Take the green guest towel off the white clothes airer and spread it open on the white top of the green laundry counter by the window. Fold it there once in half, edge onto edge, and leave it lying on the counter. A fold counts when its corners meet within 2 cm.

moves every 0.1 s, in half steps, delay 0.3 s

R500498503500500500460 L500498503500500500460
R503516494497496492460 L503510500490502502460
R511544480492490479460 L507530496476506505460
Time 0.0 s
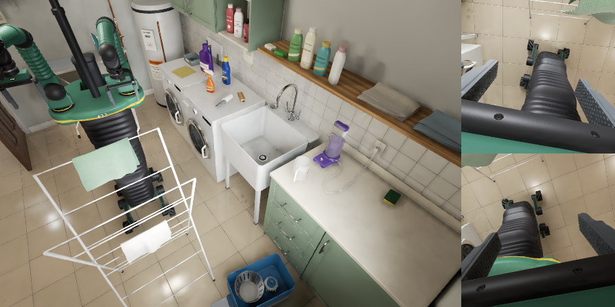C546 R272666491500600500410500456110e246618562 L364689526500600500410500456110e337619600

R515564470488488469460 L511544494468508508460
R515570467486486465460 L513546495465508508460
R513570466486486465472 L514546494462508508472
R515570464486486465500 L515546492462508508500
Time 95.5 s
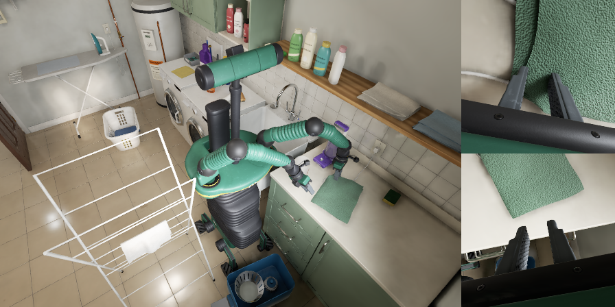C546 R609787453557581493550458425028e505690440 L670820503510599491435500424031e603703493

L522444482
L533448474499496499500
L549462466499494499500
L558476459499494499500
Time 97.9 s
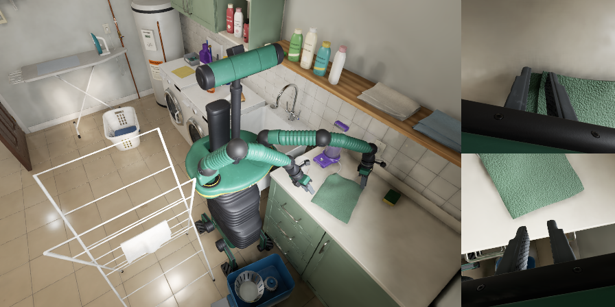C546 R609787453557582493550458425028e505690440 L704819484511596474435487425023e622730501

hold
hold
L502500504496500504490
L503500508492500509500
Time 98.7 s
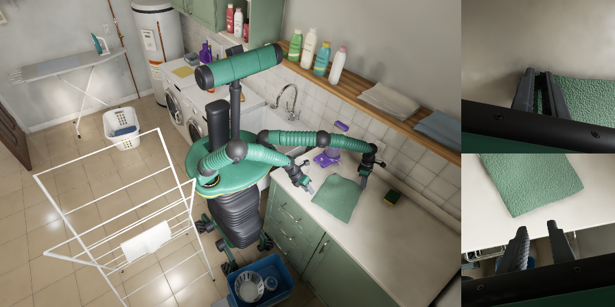C546 R609787453558581493550458425028e505690440 L705821485507595469435481426013e624735504

L500500506494500503494
L503500508490500505500
L503500508492500503500
hold
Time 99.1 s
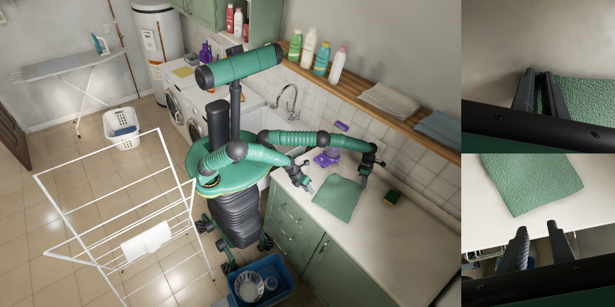C546 R609787453558581493550458425028e505690440 L705821485507594468435480427011e624736506

L497500503
hold
hold
hold
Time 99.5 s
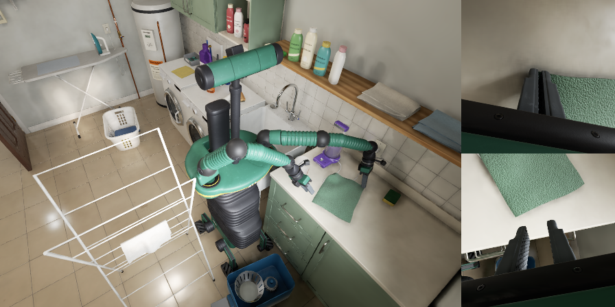C546 R609787453558581493550458425028e505690440 L706821486505593463436475428004e626740510

L496488502
L496474502503498500500
L494462497506498497500
L489456495508498494500e483456465
L483450489515498490500
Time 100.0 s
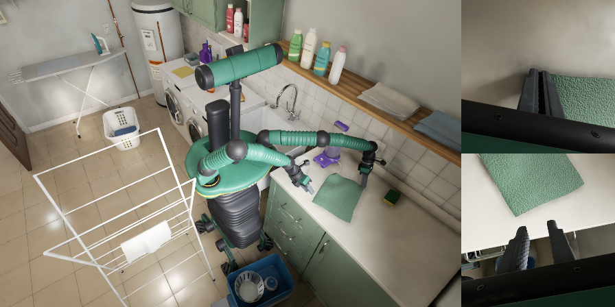C546 R609787453557581493550458425028e505690440 L706821486505593463436475428004e626739510

L480446486522496488500
L480444484525494485500
L480448486525494485500
L486464492517496491500
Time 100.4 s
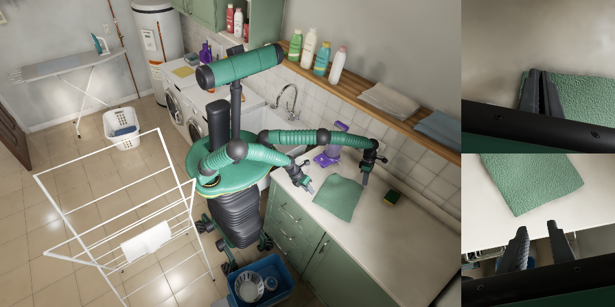C546 R609787453557582493550458425028e505690440 L705813485509595469436482425003e622729503

hold
hold
hold
hold
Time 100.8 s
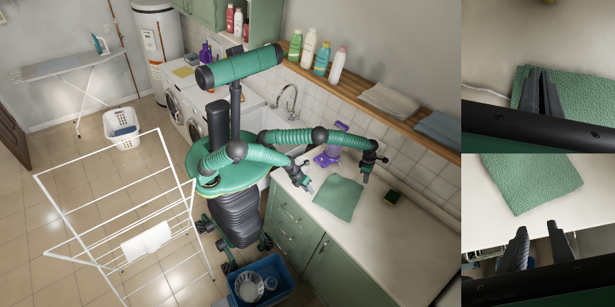C546 R609787453558581493550458425028e505690440 L702804482520597484438500421003e612717492

R518508481511500491500
R540518461524502481500e514532456
R551526446530504477500e518540451
R549526448529504475500e522542460
